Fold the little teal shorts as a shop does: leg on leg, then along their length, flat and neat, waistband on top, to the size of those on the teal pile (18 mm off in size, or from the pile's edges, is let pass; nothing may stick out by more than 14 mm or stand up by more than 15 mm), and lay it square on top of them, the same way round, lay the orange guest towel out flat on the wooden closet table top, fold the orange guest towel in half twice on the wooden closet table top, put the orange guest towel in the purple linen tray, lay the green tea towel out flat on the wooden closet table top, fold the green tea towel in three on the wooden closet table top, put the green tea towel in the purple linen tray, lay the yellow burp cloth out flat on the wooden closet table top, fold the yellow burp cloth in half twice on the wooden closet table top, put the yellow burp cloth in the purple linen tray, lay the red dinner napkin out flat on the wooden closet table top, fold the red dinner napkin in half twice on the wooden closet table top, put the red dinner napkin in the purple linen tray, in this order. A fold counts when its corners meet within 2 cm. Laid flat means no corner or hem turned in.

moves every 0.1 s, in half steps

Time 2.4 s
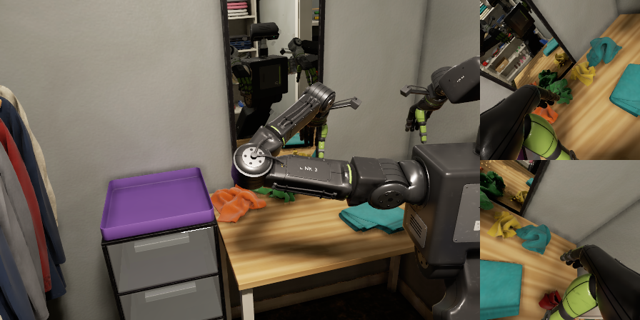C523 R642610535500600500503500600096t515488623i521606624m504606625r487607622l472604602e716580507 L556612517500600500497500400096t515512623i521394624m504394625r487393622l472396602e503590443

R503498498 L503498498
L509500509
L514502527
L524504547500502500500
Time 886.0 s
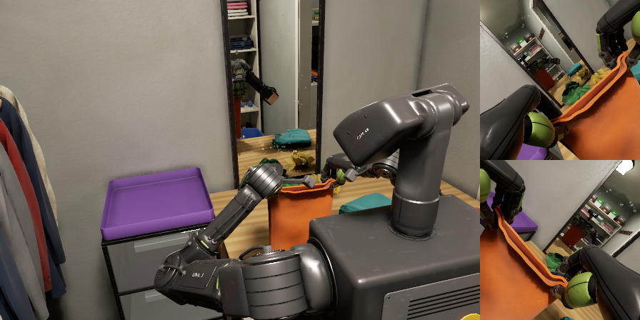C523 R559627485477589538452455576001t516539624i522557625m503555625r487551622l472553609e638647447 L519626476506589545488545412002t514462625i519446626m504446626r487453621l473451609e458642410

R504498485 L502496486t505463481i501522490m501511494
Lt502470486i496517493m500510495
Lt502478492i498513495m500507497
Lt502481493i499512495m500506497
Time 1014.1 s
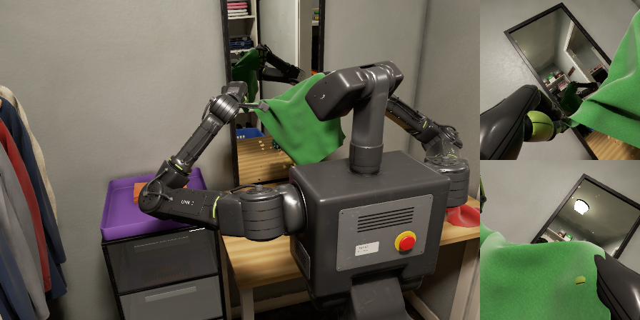C523 R557577548458564564464424554000t514539625i521548625m504548625r487547622l473549610e649609507 L500577535513564575488577437000t513453624i521449626m501450626r488453622l472451610e442617457

hold
hold
hold
hold
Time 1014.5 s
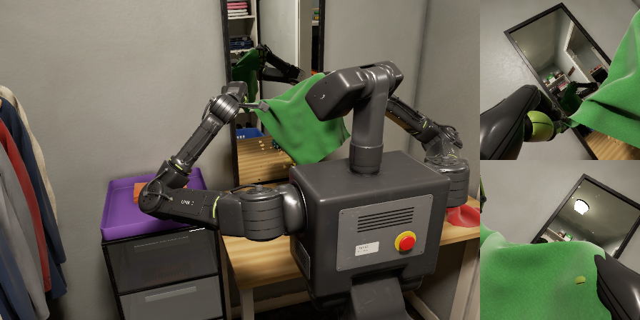C523 R557577548458564564464424554000t514539625i521548625m504548625r487547622l473549610e649609507 L500577535513564575488577437000t513453624i521449626m501450626r488453622l472451610e442617457

hold
hold
hold
hold
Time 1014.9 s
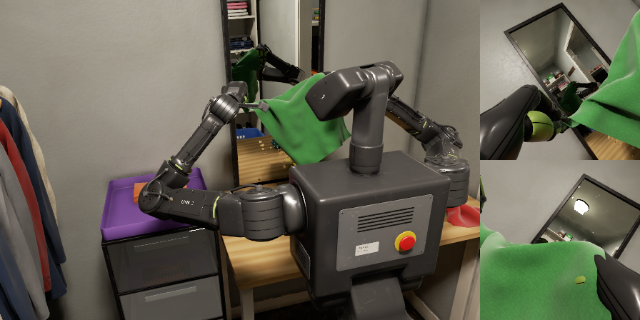C523 R557577548458564564464424554000t514539625i521548625m504548625r487547622l473549610e649609507 L500577535513564575488577437000t513453624i521449626m501450626r488453622l472451610e442617457

hold
hold
hold
hold
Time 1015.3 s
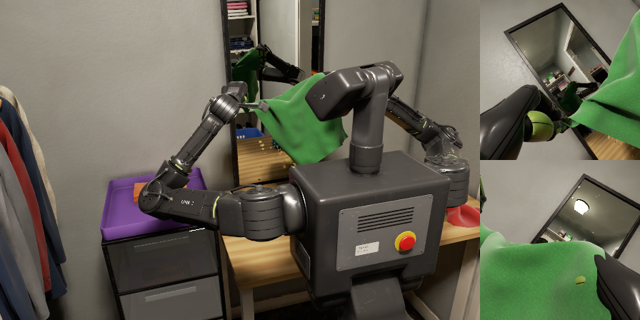C523 R557577548458564564464424554000t514539625i521548625m504548625r487547622l473549610e649609507 L500577535513564575488577437000t513453624i521449626m501450626r488453622l472451610e442617457

hold
R501500494496496495500 L501500494498502501500
R501504492491492491500 L500504490496504501500
R503506488485490486500 L501506484496506501500
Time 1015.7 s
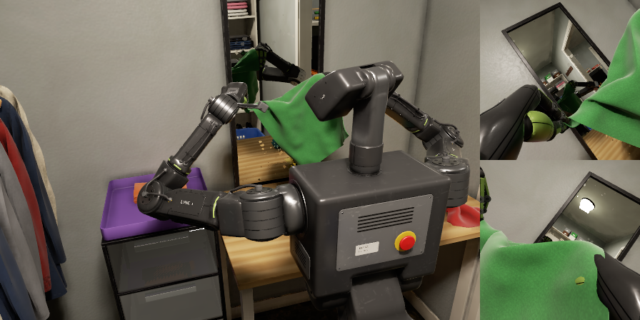C523 R557578547458569559459428556000t514539625i521548625m504548625r487547622l473549610e649608507 L500577534515566574487575436000t513453624i521449626m501450626r488453622l472451610e441617456

R503506483480486480500 L503508480494508502500
R503506480479484475500 L503510480494510502500
R504508482481484477500 L503512480494510502500
R504510482479486478500 L503514480492510503500
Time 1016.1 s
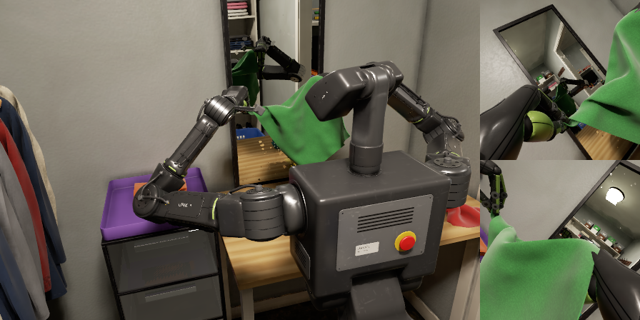C523 R558581542466585541440447560000t514540625i521549625m504548625r487547622l473549610e648601507 L501581530519570569480572433000t512453624i521449626m501450626r488453622l472451610e439617452

R505510484479486478500 L503512480492510503500
R505508484479484478500 L503512480494510502500
R505508484481484477500 L505512479494510502500
R503510483479484475500 L505512479492510503500
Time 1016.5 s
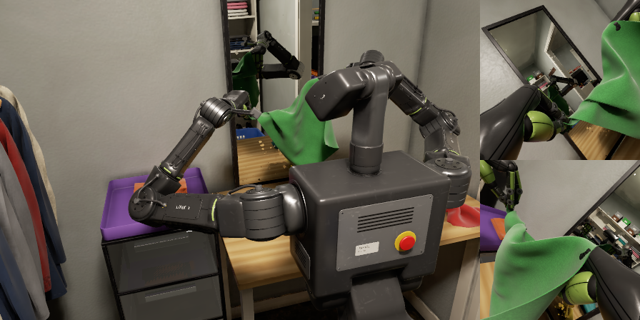C523 R559583539476593526427465559000t514540625i521549625m504548625r487547622l473549610e646597508 L502584526523573565475569432000t512453624i521449626m501450627r488453622l472451610e437617449

R503510483479486475500 L503512480492512503500e489496481
R504510482479486478500 L502512479494512502500
R504510482479484478500 L502510479494510502500
R505512484481484477500 L503512480492510503500
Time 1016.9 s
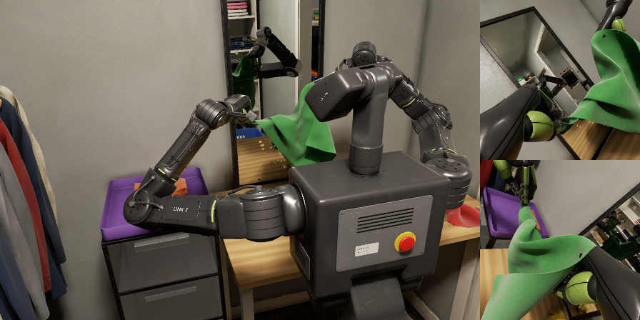C523 R559586535490599509416487553000t514541625i521549625m503548625r487547622l473549610e640593510 L503587522527576559468565431000t512453624i521449626m501450627r488453622l472451610e435617446

R507512485481486477500 L503512483492510503500
R506510488483488480500 L502510486495508504500
R506508491489492485500 L499506488497506502500
R506504495494496492500
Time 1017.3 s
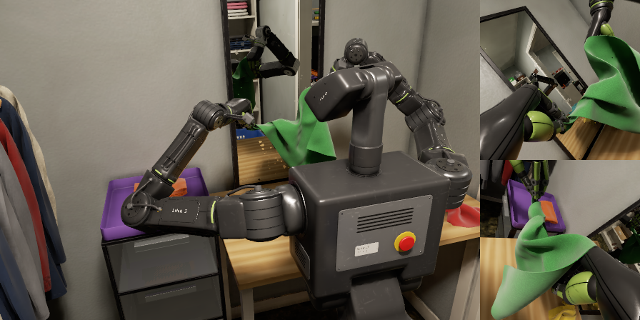C523 R560589532502600499412503547000t514541625i521550625m503548625r487547622l473549610e636590511 L503589519529579555463562431000t512453624i521448626m501450627r488453622l472451610e434617444

L499498496498500501500
hold
hold
hold
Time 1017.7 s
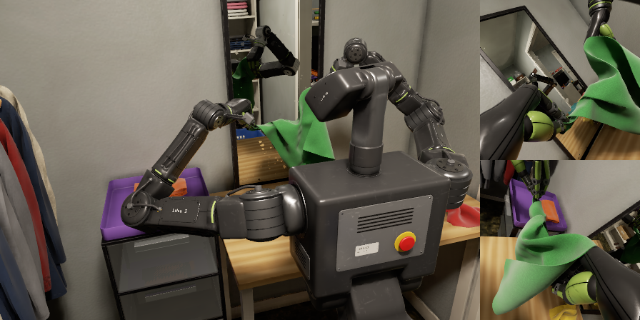C523 R560588532503600498412503547000t514541625i521550626m503548625r487547622l473549610e635590511 L504589519529579554463562430000t512453624i521448626m501450627r488453622l472451610e434617443

hold
hold
hold
hold
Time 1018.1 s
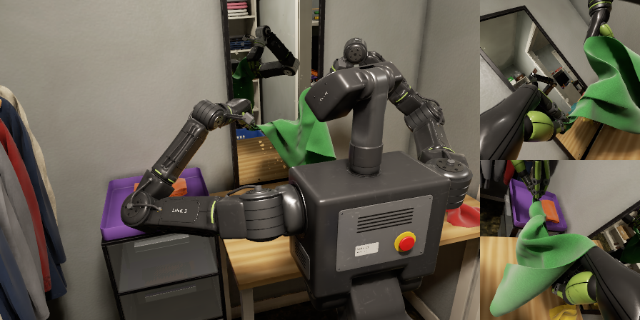C523 R560588532503600498412503547000t514541625i521550626m503548625r487547622l473549610e635590511 L504589519529579554463562430000t512453624i521448626m501450627r488453622l472451610e434617443

hold
hold
hold
hold
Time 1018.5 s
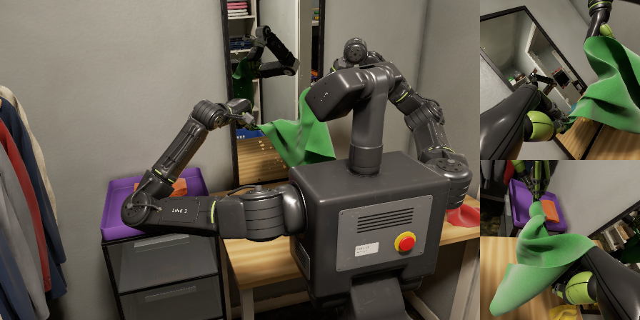C523 R560588532503600498412503547000t514541625i521550626m503548625r487547622l473549610e635590511 L504589519529579554463562430000t512453624i521448626m501450627r488453622l472451610e434617443

hold
hold
hold
hold
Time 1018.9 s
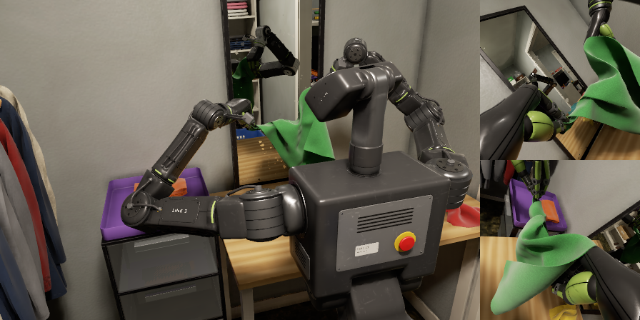C523 R560588532503600498412503547000t514541625i521550626m503548625r487547622l473549610e635590511 L504589519529579554463561430000t512453624i521448626m501450627r488453622l472451610e434617443

hold
hold
hold
hold
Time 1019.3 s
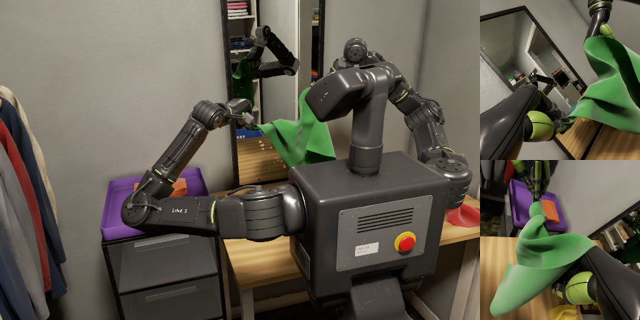C523 R560588532503600498412503547000t514541625i521550626m503548625r487547622l473549610e635590511 L504589519529579554463561430000t512453624i521448626m501450627r488453622l472451610e434617443

hold
hold
hold
Rt503519493i499488496m501496498l499500500
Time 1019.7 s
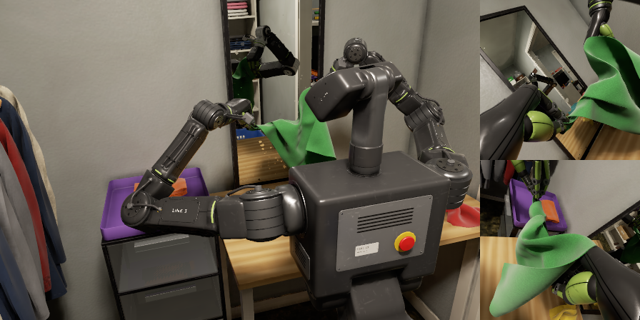C523 R560588532503600498412503547000t514541625i521550626m503548625r487547622l473549610e635590511 L504589519529579554463561430000t512453624i521448626m501450627r488453622l472451610e434617443

Rt502511496i499495498m501501499r500504500l499504500
Rt501500499i499504500m500508500r500507500l499509500
Rt501493500i499507500m500510500r500511500l499513501
Rt500491500i499507499m500509500r500510500l500508500
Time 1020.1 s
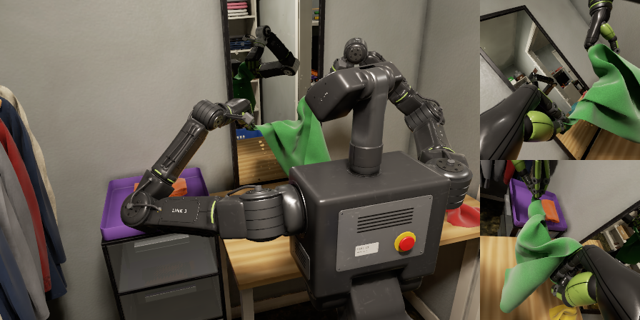C523 R561589532503600498412504547004t515538624i521558626m504557625r487556622l472560610e635590511 L503589519529579554463561430000t512453624i521449626m501450627r488453622l472451610e434617443

Rt500492500i499504498l501505499
Rt500497500i500502499m500502500
hold
Rt500492500i500507500m500508500r500509500l500509500
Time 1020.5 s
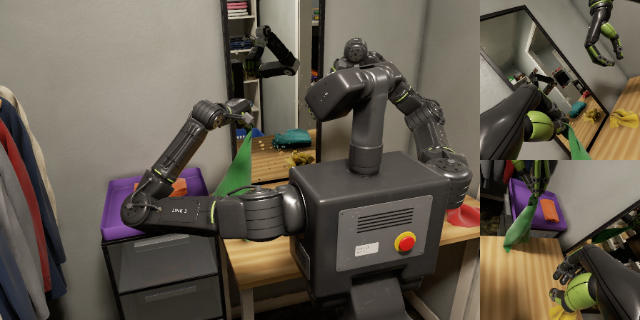C523 R561589532503600498412504547013t515533624i521561625m504561625r487561622l473563609e635590511 L503589519529579554463561430000t512453624i521449626m501450627r488453622l472451610e434617443

Rt500490500i500510500m500511500l500510500
Rt500491500m500509500r500509500l500509500
hold
hold
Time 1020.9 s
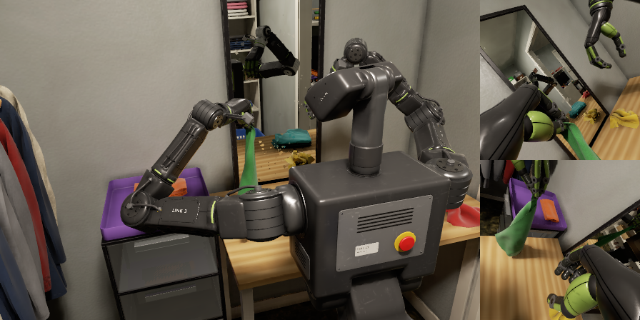C523 R561589532503600498412504547033t515523624i521571625m504571625r487571622l473573609e635590511 L503589519529579554463561430000t512453624i521449626m501450627r488453622l472451610e434617443

hold
Rt500492500i500507500m500507500r500508500l500507500
Rt500488500i500511500m500511500r500512500l500509500
Rt500490500
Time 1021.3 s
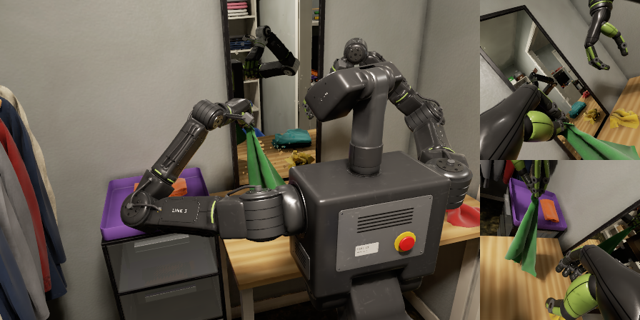C523 R561589532503600498412504547049t515515625i521579625m504579625r487580622l473580609e635590511 L503589519529579554463561430000t512453624i521449626m501450627r488453622l472451610e434617443

Rl500505500
Rl500504500
hold
Rt500493500i500507500m500507500r500506500l500507500
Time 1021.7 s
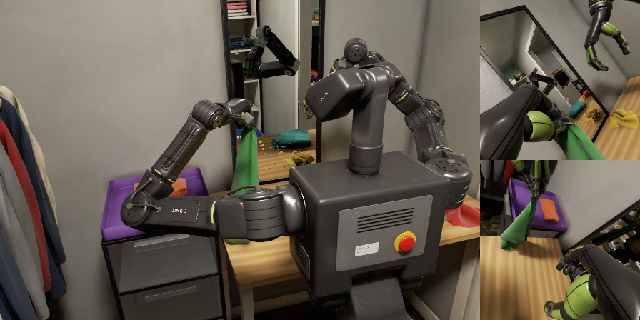C523 R561589532503600498412504547058t515510625i521583625m504583625r487584622l473587609e635590511 L503589519529579554463561430000t512453624i521449626m501450627r488453622l472451610e434617443

R503498498502502503500t500493500i500508500r500507500 L502496499499502506500
R510494497504502505500m500506500 L503494500499502513500
R524484499504504509500l500501500 L506488505499504523500
R540472500507506512500 L507484512500504530500
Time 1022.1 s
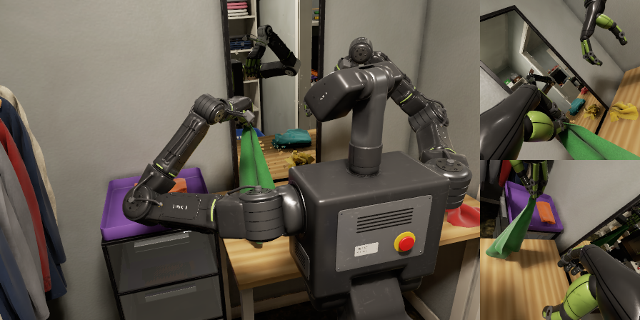C523 R563587533498600501413498549069t515505625i521589625m504589625r487590622l473591609e638591510 L503588520520582553454556431000t512453624i521449626m501450627r488453622l472451610e435614447

R556464501507506512500e547496483 L507478517499504533500
R563462501507506512500 L507474522498504534500
R561464502508506511500 L509470526498506534500
R557472503508506511500 L509472526499506533500
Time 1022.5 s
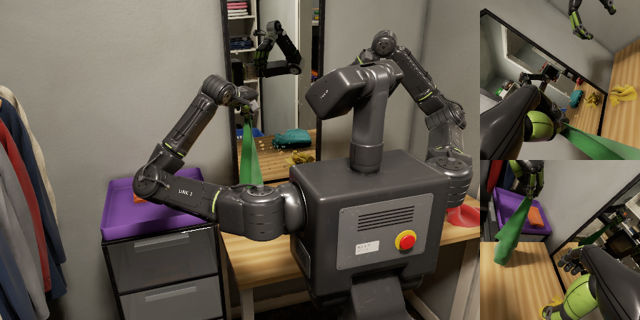C523 R575579534489599507416487553069t515505625i521589625m504589625r487590622l472591608e648591506 L504583526501586551439541432000t512453624i521449626m501450627r488453622l472451610e440605456

R545480504511506515500 L508468524500506534500
R534490505512508516500 L508464524499504533500
R528496504514510519500 L512460526499504533500
R525500504517512523500 L517456530499506533500
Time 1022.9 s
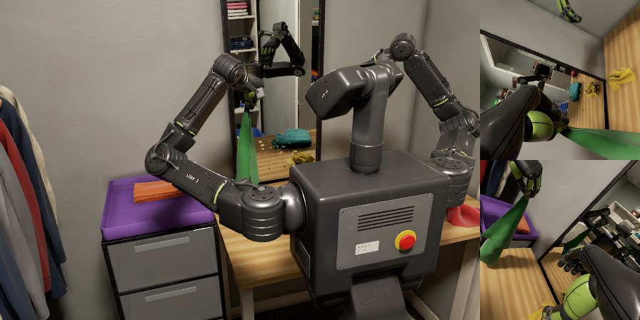C523 R582577536477596517422471556069t515505625i521589625m504589625r487590622l472591608e657595502 L505576532482584551429524434000t512453624i521449626m501450627r488453622l472451610e448594465

R522504503518512524500 L522452531499506533500
R520506503518512524500 L526448528499504533500
R516508505519512523500 L527442530500504534500
R514508505518510521500 L525440531501504532500
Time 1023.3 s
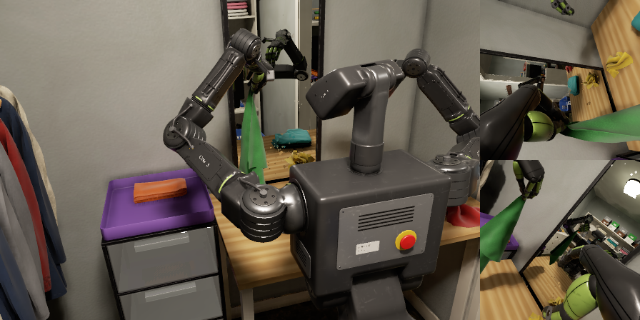C523 R586579538463587533434451557069t515505625i521589625m504589625r487590622l472591608e668604494 L510564539464578551423505437000t512453624i521449626m501450627r488453622l472451610e460580472

R507508502513508518500 L519450526501504524500
R503506500508506511500 L510464517500504517500
L500482507
R495498496501500502500
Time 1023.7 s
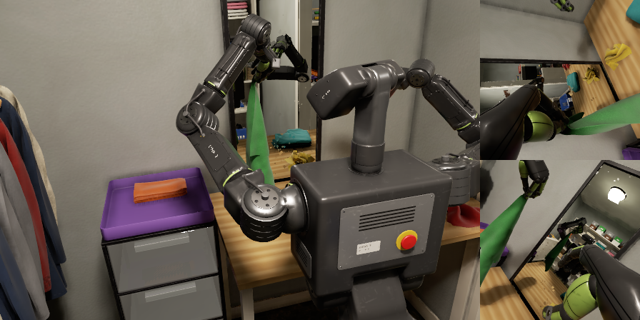C523 R587580539458582539440443556069t515505625i521589625m504589625r487590622l472591608e672608489 L512558543457574551421496438000t512453624i521449626m501450627r488453622l472451610e469571475

hold
hold
hold
hold
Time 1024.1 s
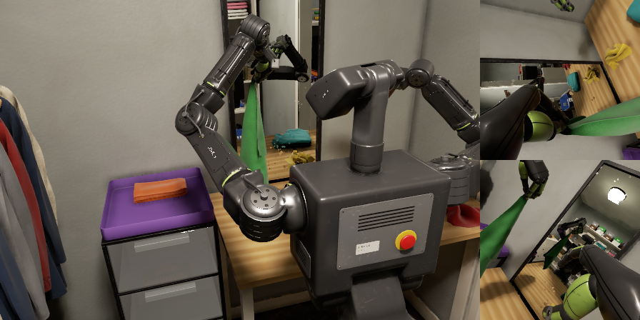C523 R587580539458582538440443556069t515505625i521589625m504589625r487590622l472591608e672608489 L512558543457574551421497438000t512453624i521449626m501450627r488453622l472451610e469571475

hold
hold
hold
hold
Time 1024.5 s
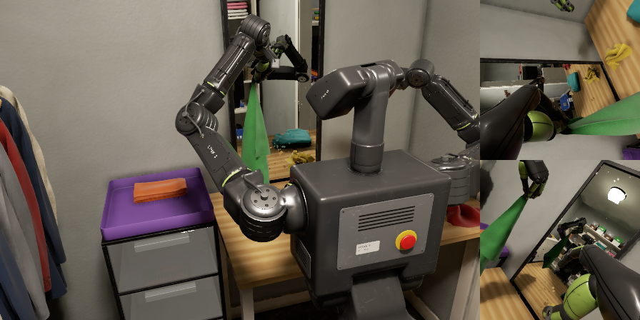C523 R587580539458582538440443556069t515505625i521589625m504589625r487590622l472591608e672608489 L512558543457574551421497438000t512453624i521449626m501450627r488453622l472451610e469571475

hold
hold
hold
hold
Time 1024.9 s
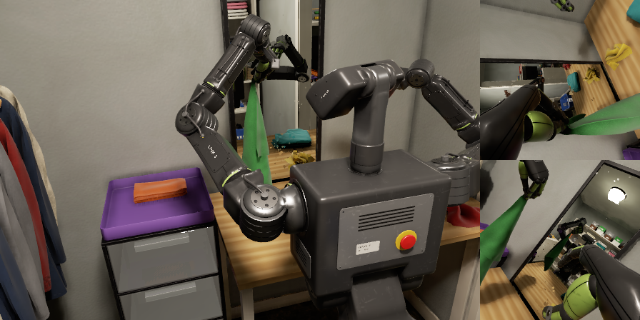C523 R587580539458582538440443556069t515505625i521589625m504589625r487590622l472591608e672608489 L512558543457574551421497438000t512453624i521449626m501450627r488453622l472451610e469571475

hold
hold
hold
hold
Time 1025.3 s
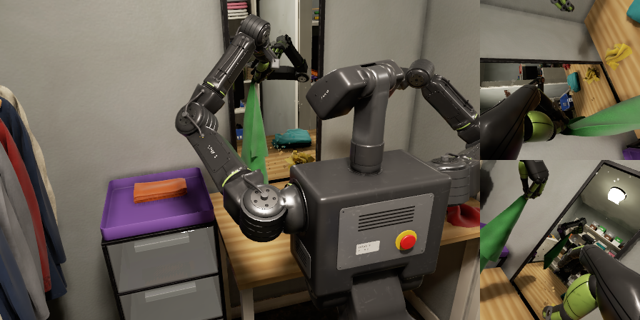C523 R587580539458582538440443556069t515505625i521589625m504589625r487590622l472591608e672608489 L512558543457574551421497438000t512453624i521449626m501450627r488453622l472451610e469571475

hold
hold
hold
hold
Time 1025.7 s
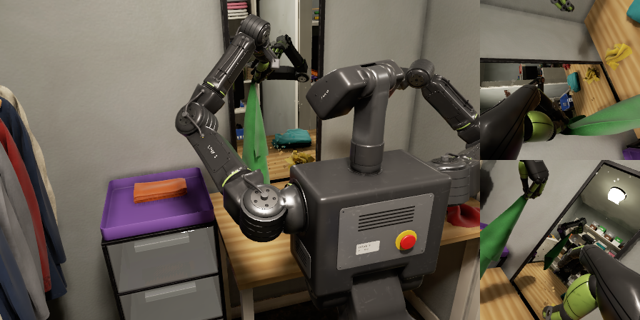C523 R587580539458582538440443556069t515505625i521589625m504589625r487590622l472591608e672608489 L512558543457574551421497438000t512453624i521449626m501450627r488453622l472451610e469571475

hold
hold
hold
hold
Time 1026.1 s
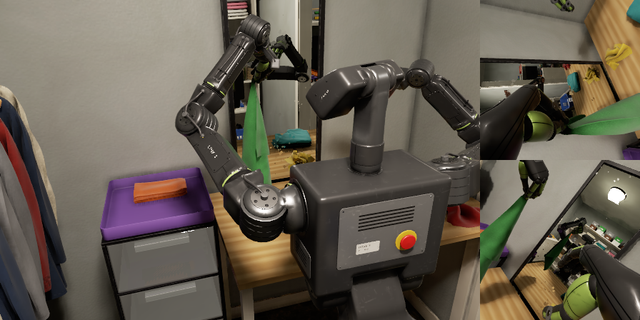C523 R587580539458582538440443556069t515505625i521589625m504589625r487590622l472591608e672608489 L512558543457574551421497438000t512453624i521449626m501450627r488453622l472451610e469571475

hold
hold
hold
hold
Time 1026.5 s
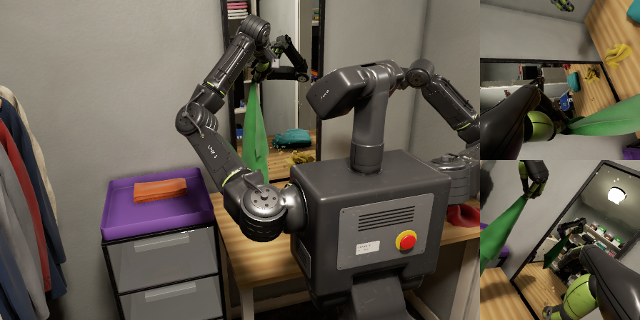C523 R587580539458582538440443556069t515505625i521589625m504589625r487590622l472591608e672608489 L512558543457574551421497438000t512453624i521449626m501450627r488453622l472451610e469571475

hold
hold
hold
hold
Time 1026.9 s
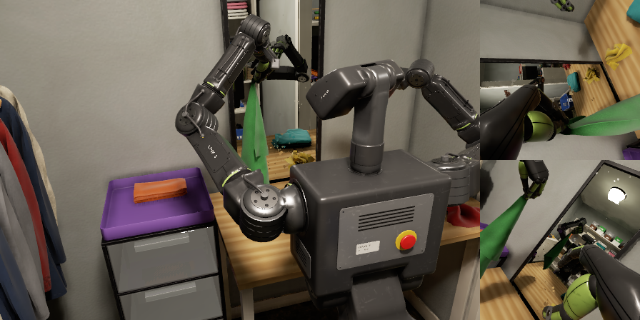C523 R587580539458582538440443556069t515505625i521589625m504589625r487590622l472591608e672608489 L512558543457574551421497438000t512453624i521449626m501450627r488453622l472451610e469571475

hold
hold
hold
hold
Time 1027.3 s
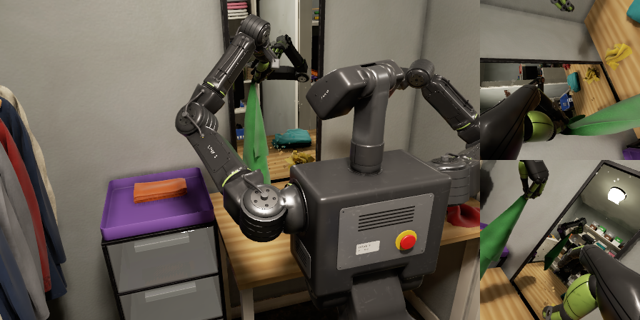C523 R587580539458582538440443556069t515505625i521589625m504589625r487590622l472591608e672608489 L512558543457574551421497438000t512453624i521449626m501450627r488453622l472451610e469571475

hold
hold
hold
hold
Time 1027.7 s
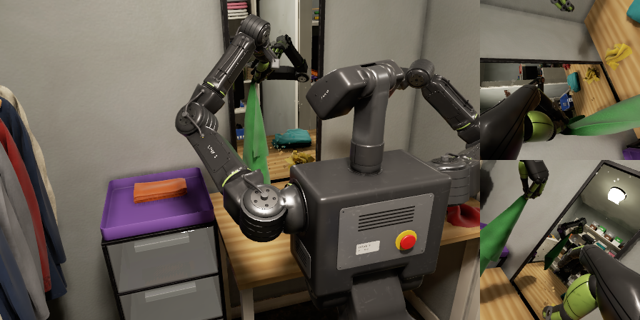C523 R587580539458582538440443556069t515505625i521589625m504589625r487590622l472591608e672608489 L512558543457574551421497438000t512453624i521449626m501450627r488453622l472451610e469571475

hold
hold
hold
hold
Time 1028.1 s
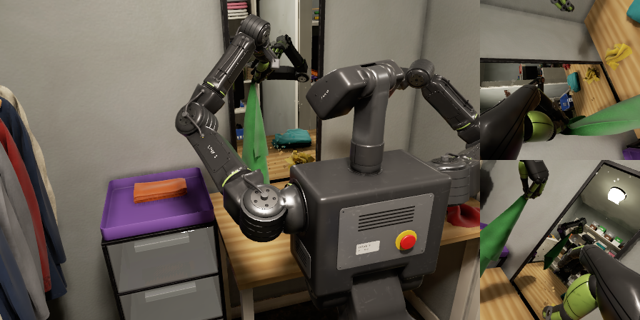C523 R587580539458582538440443556069t515505625i521589625m504589625r487590622l472591608e672608489 L512558543457574551421497438000t512453624i521449626m501450627r488453622l472451610e469571475

hold
hold
hold
hold
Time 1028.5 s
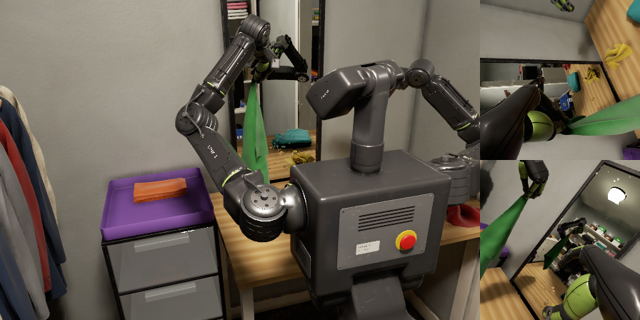C523 R587580539458582538440443556069t515505625i521589625m504589625r487590622l472591608e672608489 L512558543457574551421497438000t512453624i521449626m501450627r488453622l472451610e469571475

hold
hold
hold
hold
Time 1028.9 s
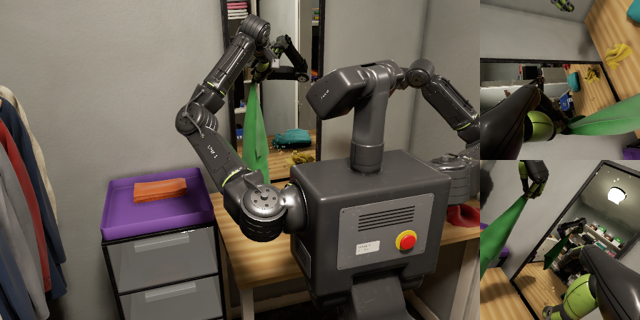C523 R587580539458582538440443556069t515505625i521589625m504589625r487590622l472591608e672608489 L512558543457574551421497438000t512453624i521449626m501450627r488453622l472451610e469571475

hold
hold
hold
hold
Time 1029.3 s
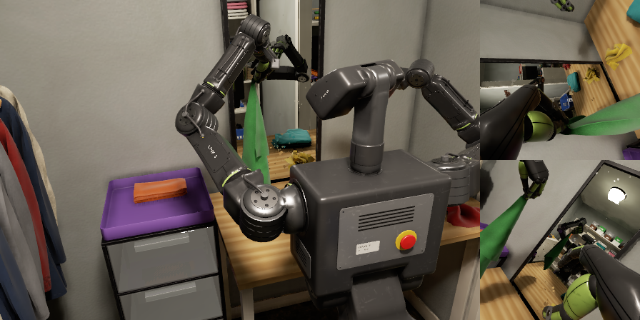C523 R587580539458582538440443556069t515505625i521589625m504589625r487590622l472591608e672608489 L512558543457574551421497438000t512453624i521449626m501450627r488453622l472451610e469571475

hold
hold
hold
hold
hold
